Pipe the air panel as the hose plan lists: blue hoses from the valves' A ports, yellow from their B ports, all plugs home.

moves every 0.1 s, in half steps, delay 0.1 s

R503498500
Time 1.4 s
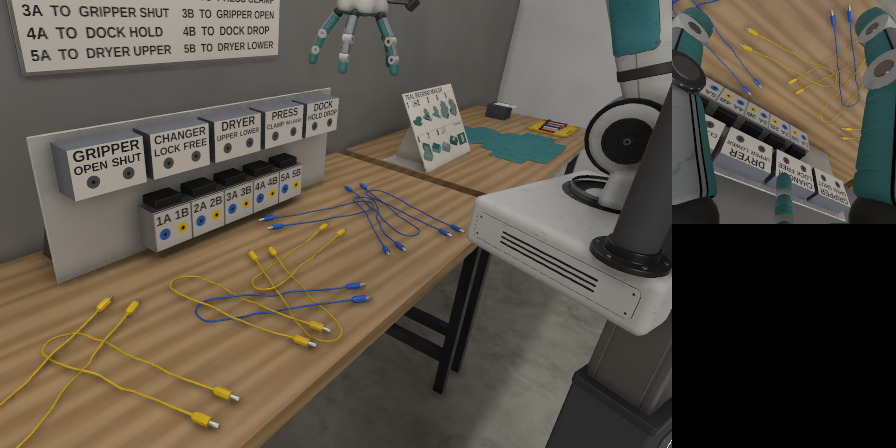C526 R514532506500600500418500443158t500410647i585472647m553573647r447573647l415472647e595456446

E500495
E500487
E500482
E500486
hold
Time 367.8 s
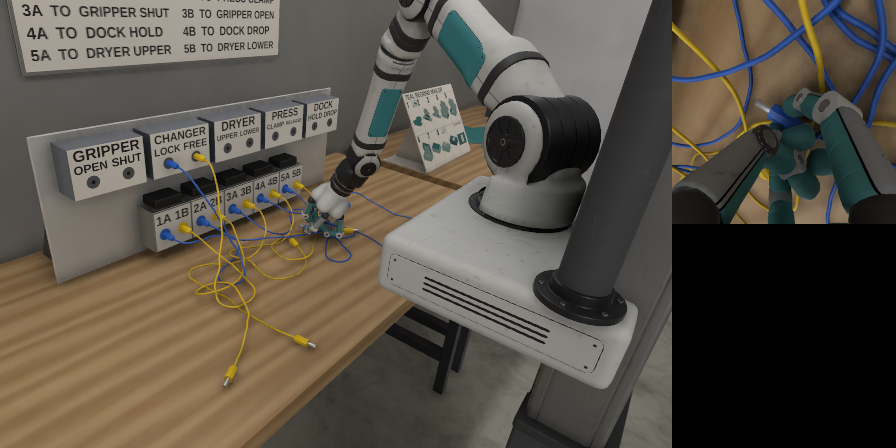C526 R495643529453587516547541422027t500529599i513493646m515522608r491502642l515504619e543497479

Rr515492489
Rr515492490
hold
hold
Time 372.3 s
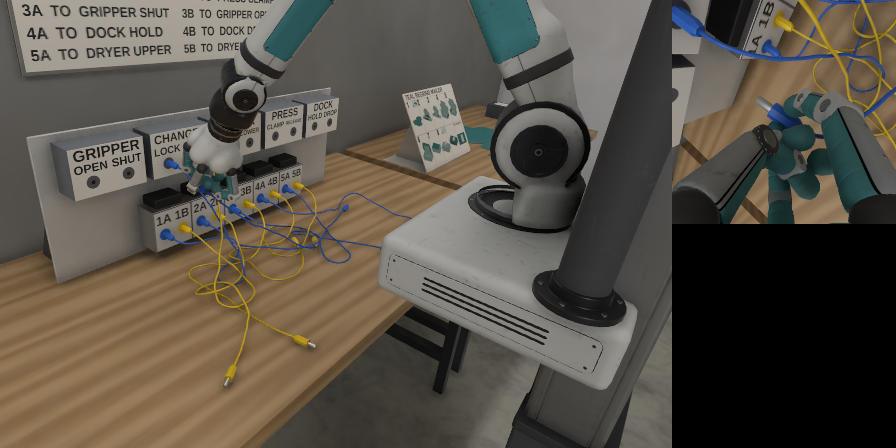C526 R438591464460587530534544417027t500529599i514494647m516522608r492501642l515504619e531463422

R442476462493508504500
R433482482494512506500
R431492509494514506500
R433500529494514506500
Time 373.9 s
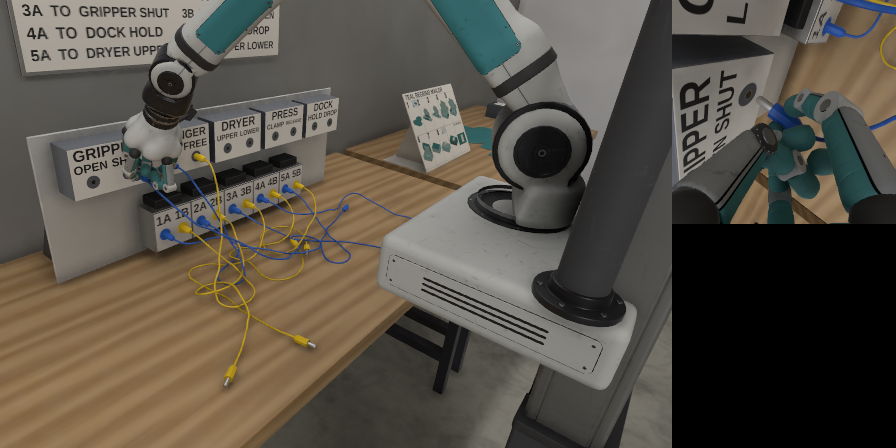C526 R414589466460587530520540411027t500528599i514494647m516522608r492501642l515504619e518473424

hold
hold
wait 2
R499498503498496497500
R498498504497492495500
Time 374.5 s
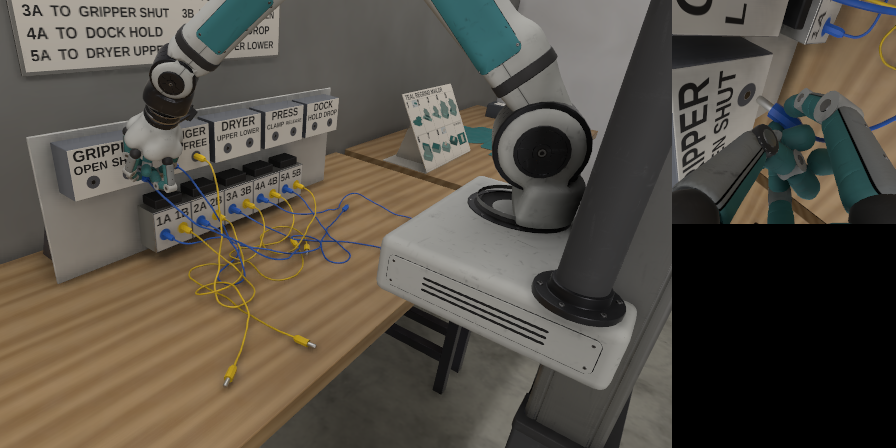C526 R414589466460587529522540411027t500529599i514494647m516522608r492501642l515504619e517473424

R497500507495490496500
R496498505495488496500
R498498504495490496500
R498498504495492496500
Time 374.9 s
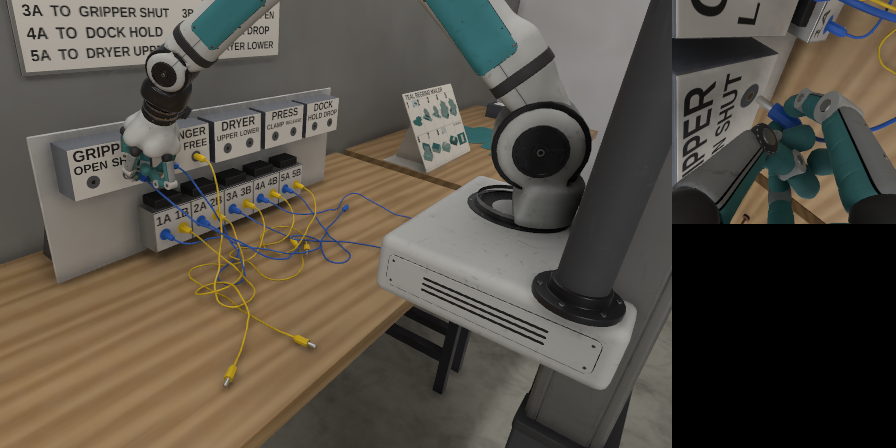C526 R413589467461589523530536412027t500529599i514495647m516522608r492501642l515504619e516474426

R498498504498492497500
R499498503498492497500
R499498503496494498500
R498498504497494499500
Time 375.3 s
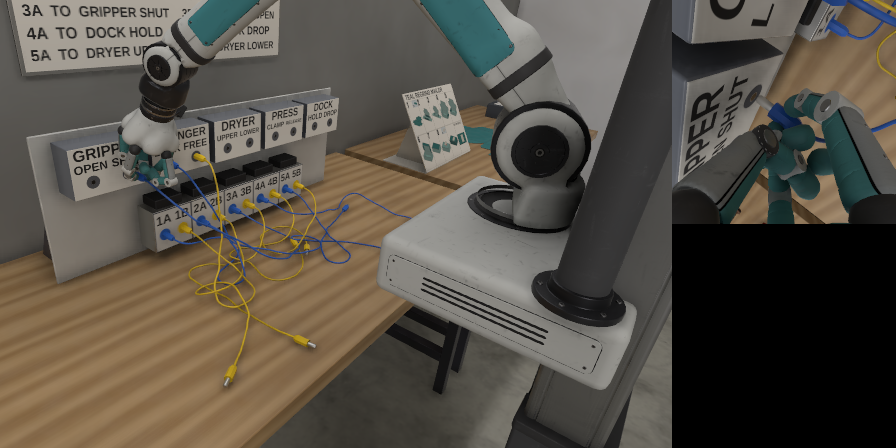C526 R412589468463591519536533413027t500529599i514495647m516522608r492501642l515504619e516476428

R496496505
R495498508
R497498507
R500498504500500500500
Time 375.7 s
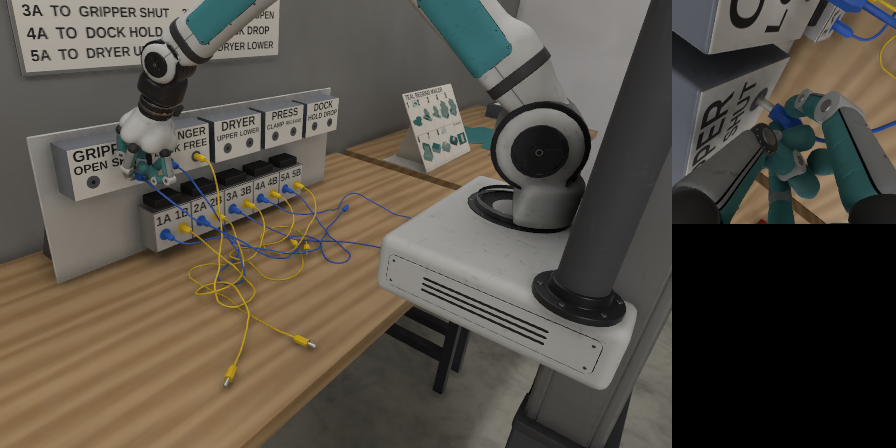C526 R411589468463591518538532413027t500528599i515496647m516522608r492502642l515504619e515477428

hold
hold
hold
hold
R504496500
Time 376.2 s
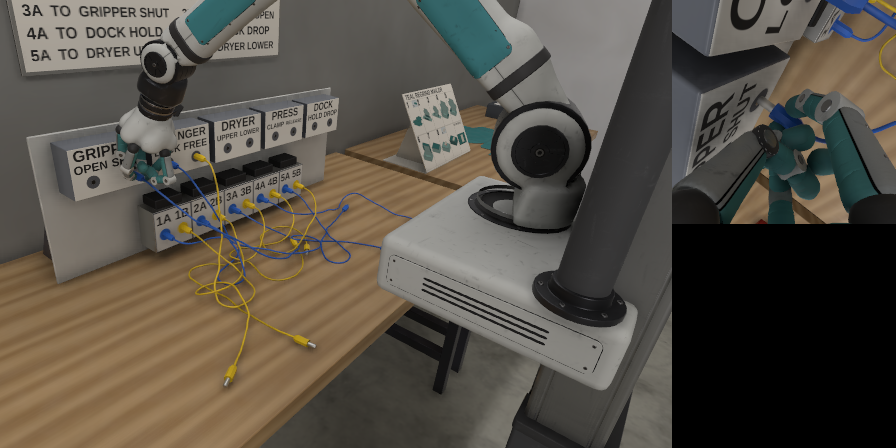C526 R411589469463591518538532413027t500529599i515496647m516522608r492502642l515504619e515477429

R508496498
R508496498
R506494499
R503494501
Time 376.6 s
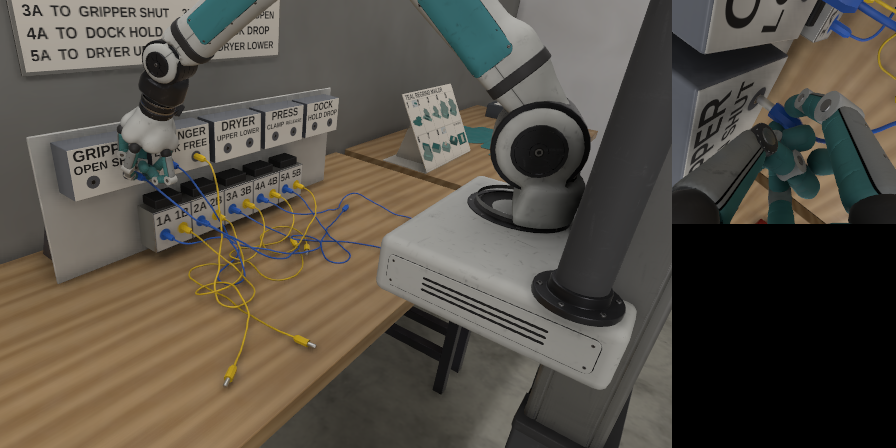C526 R411589468463591518538532413027t500528599i515495647m516522608r492501642l515504619e515476428

R499496503
R498498504
R499498505
hold
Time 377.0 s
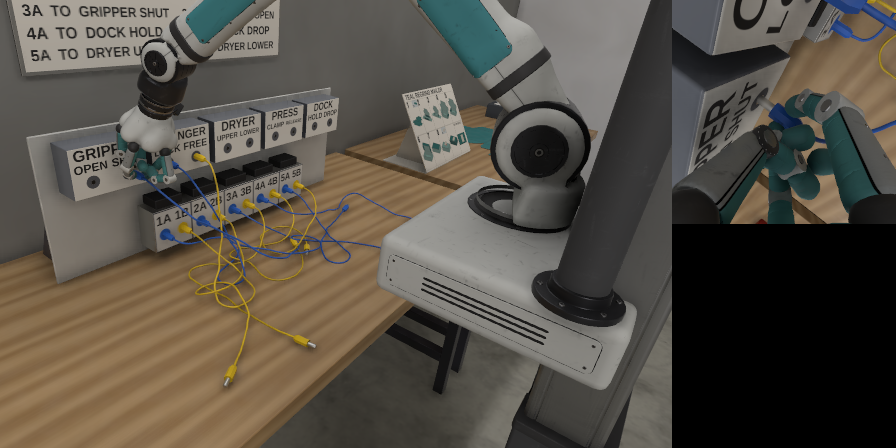C526 R411589469463591518538532413027t500529599i515495647m516522608r492502642l515504619e515476428

hold
R504498500
R507498496
R506500494
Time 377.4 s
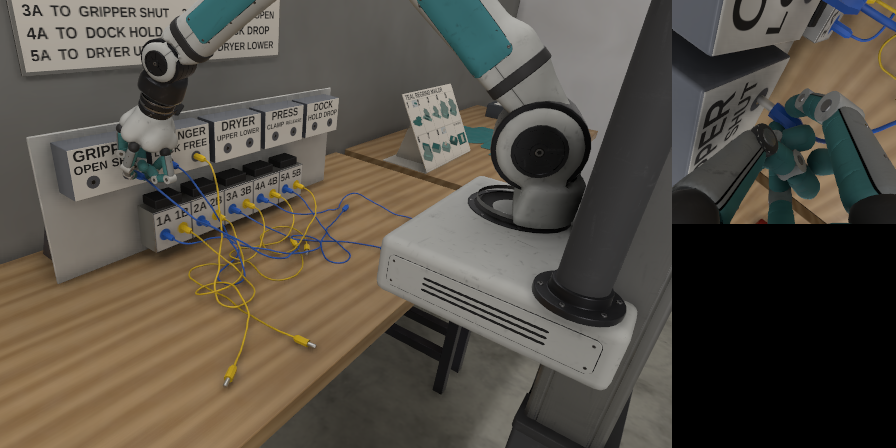C526 R411589468463591518538532413027t500528599i515495647m516522608r492501642l515504619e515476428

R504502495
R502500499
R499498503
R498498504
